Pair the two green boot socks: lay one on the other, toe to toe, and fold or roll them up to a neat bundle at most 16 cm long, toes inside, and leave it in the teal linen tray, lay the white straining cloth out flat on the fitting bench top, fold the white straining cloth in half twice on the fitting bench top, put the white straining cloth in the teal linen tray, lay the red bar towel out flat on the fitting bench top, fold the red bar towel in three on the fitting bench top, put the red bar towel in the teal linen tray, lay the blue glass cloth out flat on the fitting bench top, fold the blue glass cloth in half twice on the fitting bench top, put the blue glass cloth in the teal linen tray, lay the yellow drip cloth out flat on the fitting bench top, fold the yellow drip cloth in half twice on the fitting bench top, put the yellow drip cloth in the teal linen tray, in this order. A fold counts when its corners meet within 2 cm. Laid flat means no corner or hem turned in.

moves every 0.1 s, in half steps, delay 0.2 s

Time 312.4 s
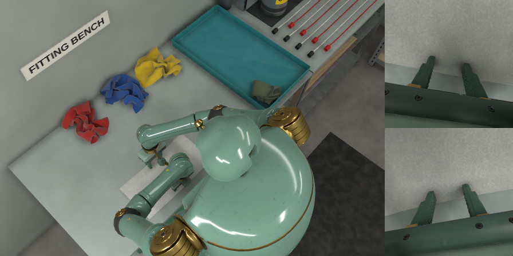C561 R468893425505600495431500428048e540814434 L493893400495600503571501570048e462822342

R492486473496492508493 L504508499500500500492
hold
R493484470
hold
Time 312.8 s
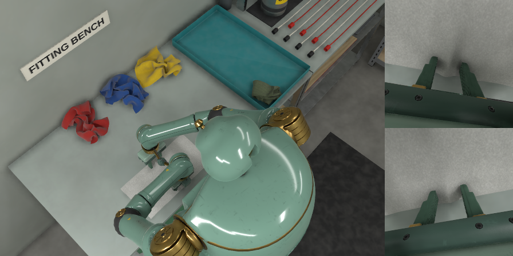C561 R468893425505600495431499428041e540814434 L493893400495600503571501570040e462822342

R493486470496492508494 L504508499497500500495
hold
R490484470496492508494 L502508499500500500493
L502508499
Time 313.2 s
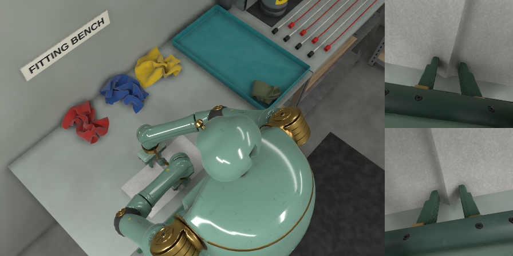C561 R468893425504600495430500428035e540815434 L493893400495600502571502570036e462822342

R490484467496490508494 L502508499498500501494
hold
R490484467496490508494 L504510499499500498494
hold
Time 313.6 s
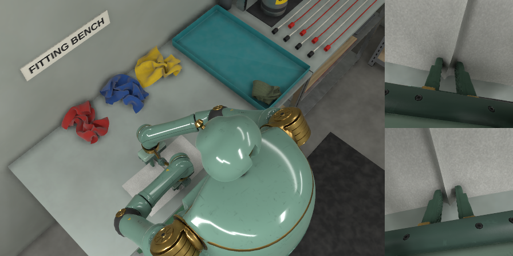C561 R468893425505600495430500428023e540814434 L493893400495600503571502570023e462822342

R490484467496490508493 L503508498498500501493
L503508498498500501500
R489482468494490509497 L504508499500500500497
L503510498
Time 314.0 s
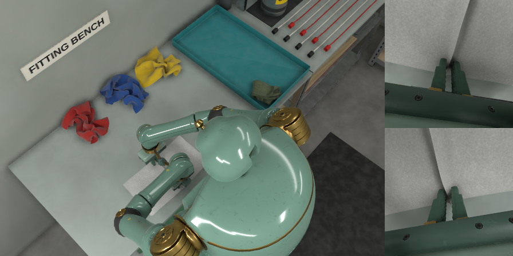C561 R468893425505600495430500428011e540814434 L493893400495600503571502570011e462822342

R489482466496492508495 L503510498497500500495
L503508498
R488484467
hold
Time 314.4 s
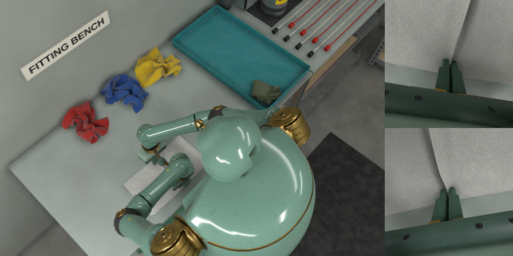C561 R468893425505600495430500429002e540815434 L493893399495600503572502570002e462822342

R489482468
L504510499
hold
hold
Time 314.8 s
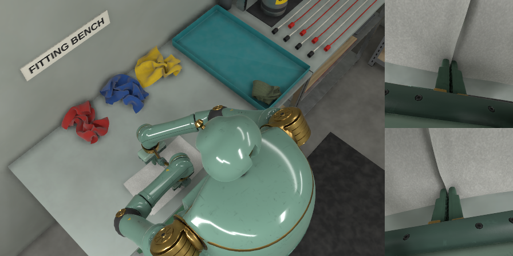C561 R468893426505600495430500429002e540814434 L493893399495600503571502570002e462822342

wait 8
R489474468 L503502498
R490466470 L503492498
R491454472 L503476500
R494446472 L503464500
R495438474498492507500 L503458500
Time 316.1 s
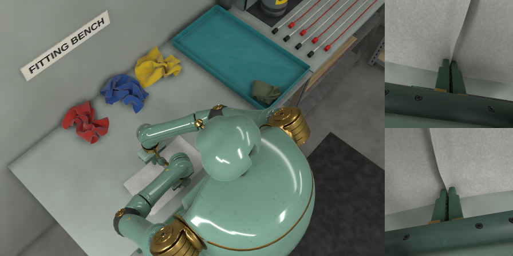C561 R468892425505600495430500428002e541814435 L493892399495600502571502570002e462822342

R494436475 L503454500
R492434479 L504452499
R494436482 L506452498
R498436484499494506500 L506450498
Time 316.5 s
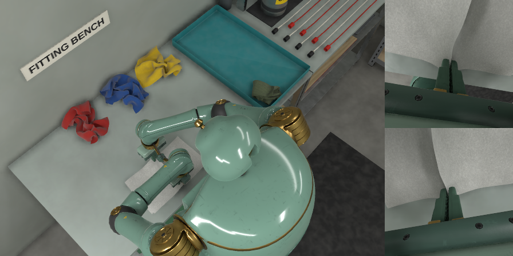C561 R468883425504600495430499428002e543813440 L493883399495600503572501570002e458818343

R500432487499496506500 L506444498
R500430487498496504500 L508444497498502501500
R502430486498496504500 L508444497
R502432489500498503500 L506444498499502498500
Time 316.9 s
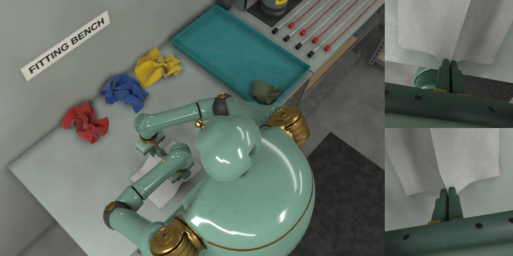C561 R468871426503600496430499428002e544809444 L493871399495600503571501570002e455813346

R504438492 L506446501
R503446490 L506454501497502500500
R502454489498500504500 L506462498497506500500
R506464491498510504500 L503472498497514500500
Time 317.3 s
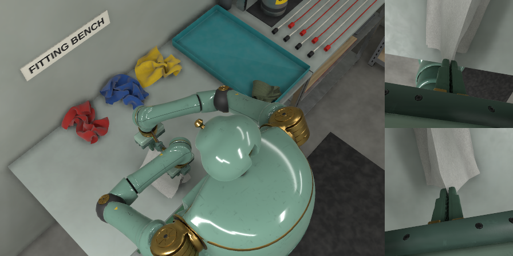C561 R469858426504600495429499429002e544804449 L492858398495600504572501569002e450805349

R509472496500522503500 L502478499497524500500
R518476497500528503500 L498482497499532498500
R524476499500532503500 L494484492499534498500
R530480503498532501500 L489486488500534500500e457508427
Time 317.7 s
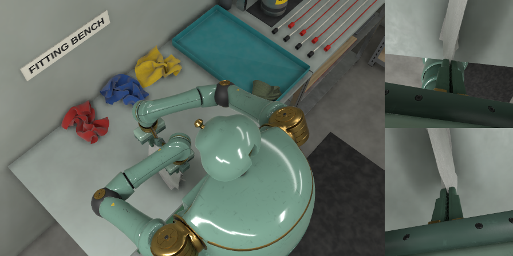C561 R469851426503600495422499437002e544800452 L492851398495600503579502561002e448799351

R532484506500532500500 L488490487498534501500
R533488508500534500500 L486492488497534500500
R533490508500534500500 L487490490499534498500
R533494508500532500500 L488492491500534500500
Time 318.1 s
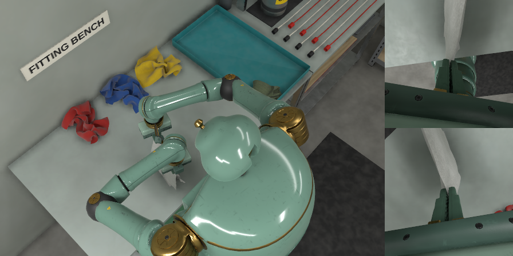C561 R474847427501600495409499459002e550798457 L489848395496600504592502539002e445799348

R533496508498532501500 L492496493500534500500
R532500509498534501500 L494500495497534500500
R529504506499536498500 L495502496497534500500e476518425
R528504501499534498500 L494502499500534500500
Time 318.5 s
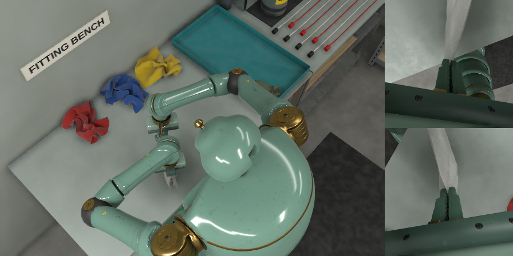C561 R480844428499600495402498482002e556796461 L485846393498600505599502514002e442798343

R529504496500534500500 L494502499500534500500
R532504493500534500500 L496500498500534500500
R534504495500534500500 L494498499500532500500
R534504492499534498500 L496498501500534500500
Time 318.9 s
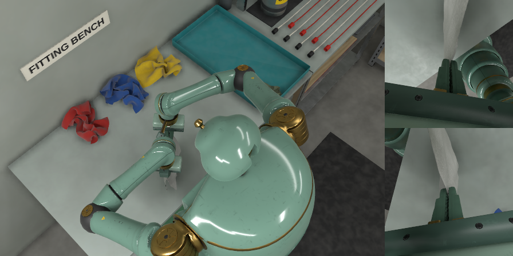C561 R486845428498600495400499509002e561794464 L482846392499600506599502487002e441800339

R533504488499534498500 L497500502498534501500
R534504485498534501500 L497502502498534501500
R535504484498534501500 L496502505499532498500e486518438
R535504484500532500500 L496500505499530498500
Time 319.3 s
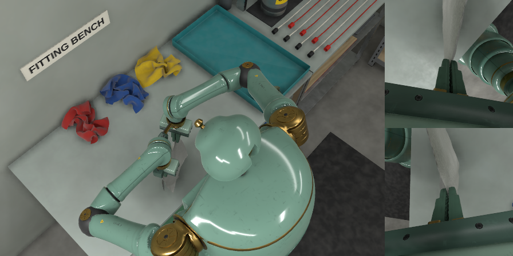C561 R492844425497600496406499534002e565793466 L480846392500600506593502463002e440800337

R534504485500528500500 L498500504500528500500
R524504489499522498500 L501500504500522500500
R518504494499516498500e441500482 L501500504500516500500
R512504499
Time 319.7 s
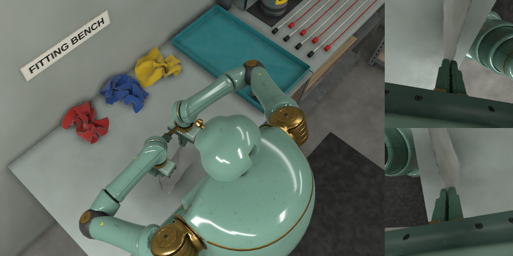C561 R498844421495600497416498555002e569792468 L478846393501600505582502443002e441802336

L505500504
hold
hold
hold
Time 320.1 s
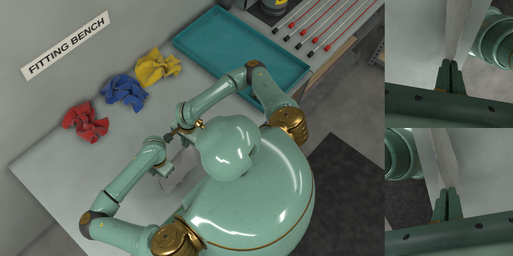C561 R500844420496600497420499561002e570792468 L477846393502600506578502437002e440802335

hold
R505506504 L508500504
R506508505 L508498504
hold
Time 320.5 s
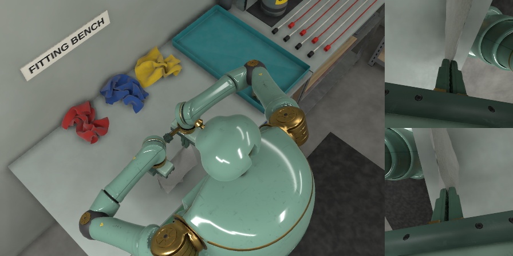C561 R500844420496600497420499560002e570792468 L477846393502600506578502437002e441802335

hold
hold
hold
hold
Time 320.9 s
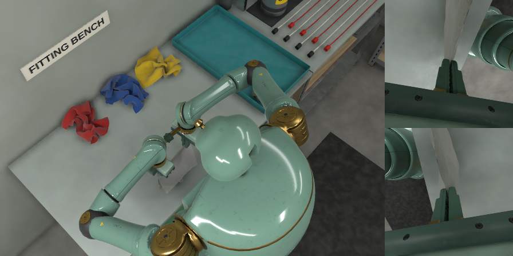C561 R500845420496600497420499560002e570793468 L477846393502600506578502437002e441802336

hold
hold
hold
hold
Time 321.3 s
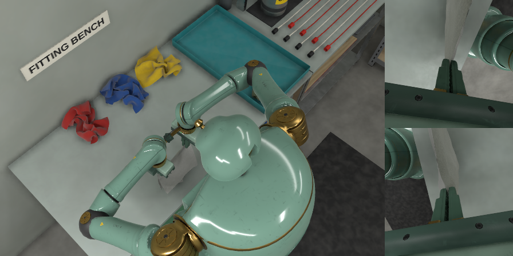C561 R500845420496600497420499560002e570793468 L477846393502600506578502437002e440802336

R512498499497502500500 L512492499498502497500
R520490493497504500500 L518482494498504497500
R526482485496506498500 L526474488495506496500
R533480478495506494500 L530470483494506495500
R540478473494508492500 L536470481494506492500
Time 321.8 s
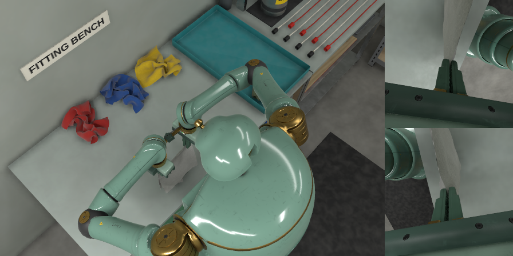C561 R502843419496600496421499561002e571792468 L478844392503600505577501436002e440800336

R543478470492508493500 L540474477494506492500
R544486469492508493500 L542482473492508493500e480500450
R546496468492508493500 L541490472492508493500
R546508465492506493500 L545500466491506492500
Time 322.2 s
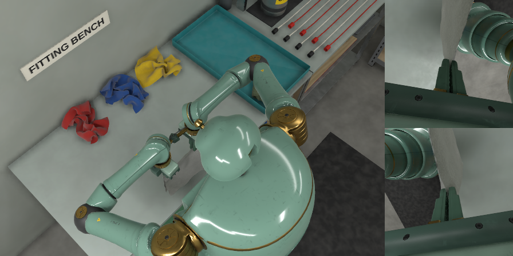C561 R509837413500600492425505566002e571787470 L484838387507600501574496433002e438795339

R548516464491502492500 L550508463490502490500
R548524467490500490500 L551518461490500490500
R544528472491500492500e443522478 L548524464492500489500e489540423
R531536482492500493500 L535532476493500490500
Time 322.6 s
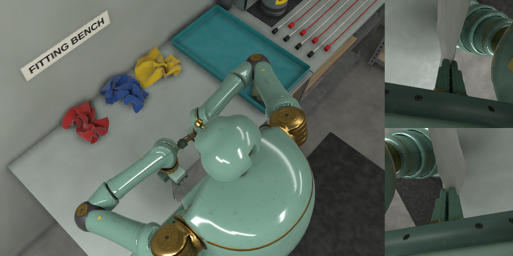C561 R518837405505599487428513568002e572787470 L492837379512599495571488430002e439795339

R517544492494500495500 L520540490494500495500
R510554500496500495500 L509548498495500496500
R508562504498500497500 L505554504496500495500
R507564502 L505558504
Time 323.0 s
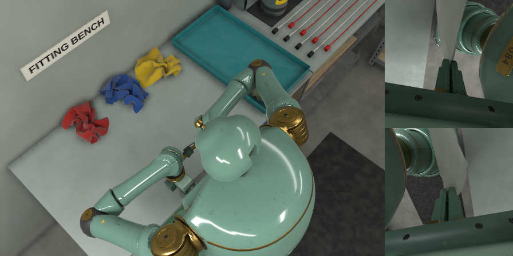C561 R524844399510598481429521567002e575794468 L499844374518598490570480431002e441803337

R505562504497500500500 L508560504497500500500e504542419
R502556506 L506556505497500500500
R497550510499502498500 L500550510
R489546518499502498500 L488544517499500498500
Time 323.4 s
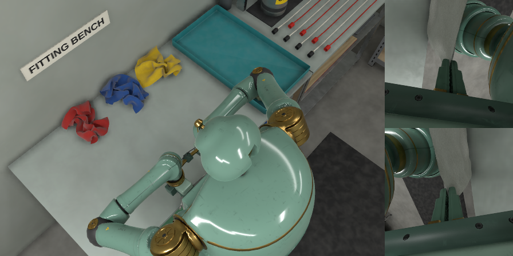C561 R524856399513597479429523566002e578801465 L499855374520597488569477431002e446812331

R479544528 L480542523498500497500
R474542535497500500500 L471538532
R470540537e432516476 L469534538499500498500
R466536538499500498500 L466532538499500498500
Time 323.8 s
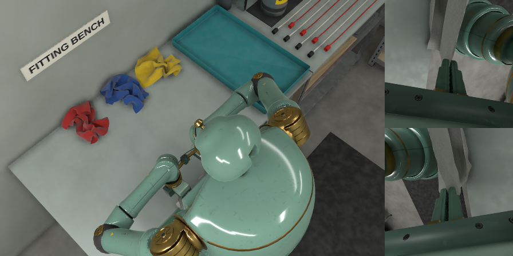C561 R521865403514597478430525566002e578805463 L496865377521597487569475431002e449817328

R464534539 L465532536
R466530538 L466530535
R468530537 L468530537e498504481
R468528537 L466526538
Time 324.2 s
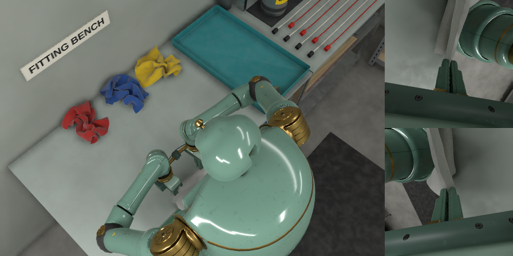C561 R513872410515596477430527566002e575808461 L488872384523596486568474432002e451818329

R466526535502500503500 L466524538501500502500
R466524535 L464522539502498503500
R468524537502502503500 L466522538502500503500
R466524538 L465520536502500503500
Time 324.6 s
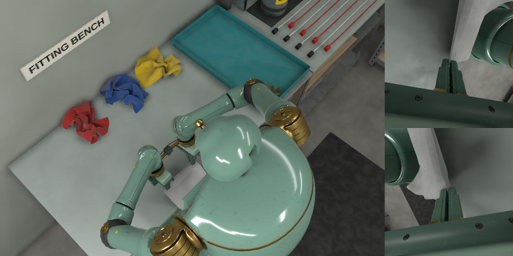C561 R506878418515596477429526566002e571809459 L480878392523596486568474432002e453819333

R464524539502500503500 L465520536
R465522536502500503500 L464518535502500503500
R465522536504500505500 L465516536504500505500
R465522536504500505500 L463516538504500505500
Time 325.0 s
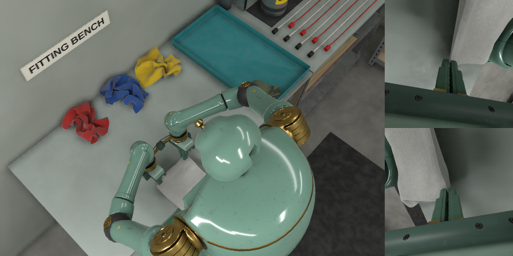C561 R497883426514597478429525566002e566810456 L472883400521597487569475432002e456819338

R466520535505500504500 L463516538504500505500
R465518536506500505500 L463516540504500505500
R465518536 L464516539504500505500
R470516533504500505500 L470514533504500505500
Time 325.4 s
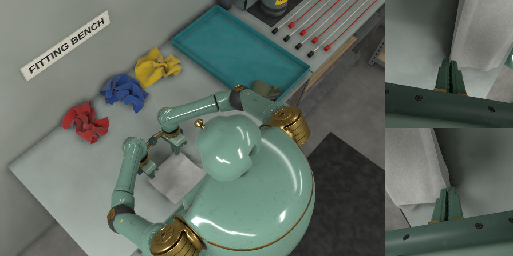C561 R489887433512597480429522567002e559811453 L464887407519597489569478431002e458817344

R474512525504500505500 L473510530505500504500
R479506516504500505500 L480506523505500504500
R487502510 L488504517
R498500504501500504500
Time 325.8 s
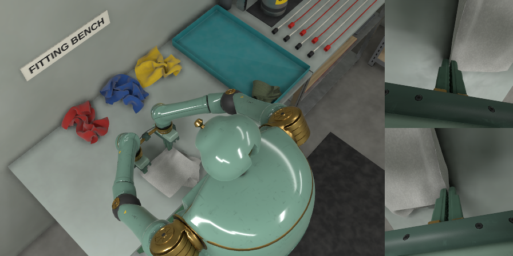C561 R481890440509598482428519567002e551811448 L456890415517598491569481431002e462814353

L501498502
R505498494
hold
hold
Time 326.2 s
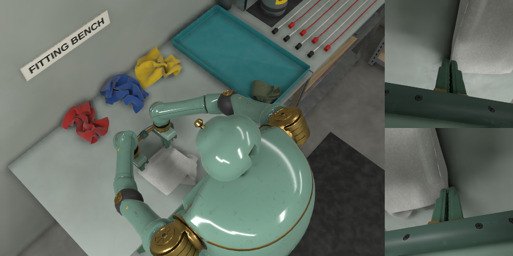C561 R479891443508598483428517568003e549810447 L453891417516598492570483430002e464812356

hold
R501496492
R499496488 L504498495
hold
hold
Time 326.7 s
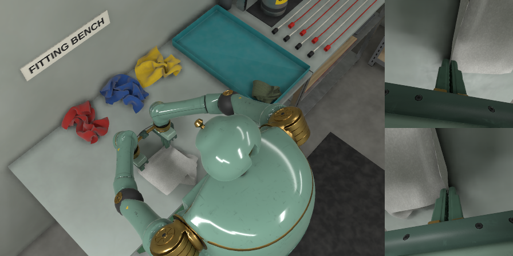C561 R479891443508598483428517568003e549810447 L453891417516598492570483430002e464812356

hold
R502496493502496503514 L503496498501500504515
R501494494504496505519 L502496496502500506519
R499492496505498506500 L499496496504500505500
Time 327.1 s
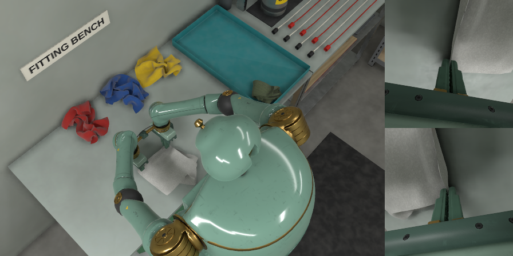C561 R479891442508598484428517568006e549810447 L453891417516598493570483430003e463812356

R502492499505498506510 L500496497504498505511
R503494500504498505500 L502496499505498506500
R503496500504498505500 L500496497505500506500
hold
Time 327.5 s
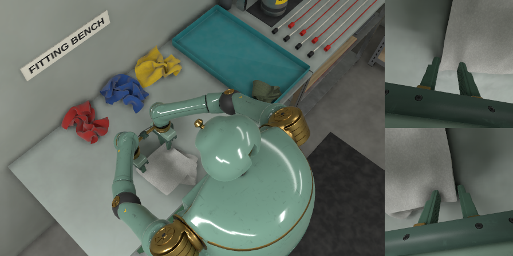C561 R478890443505599487427512567032e550810448 L452890417512599496571489431032e462813353

R504498499
L503500498
hold
hold
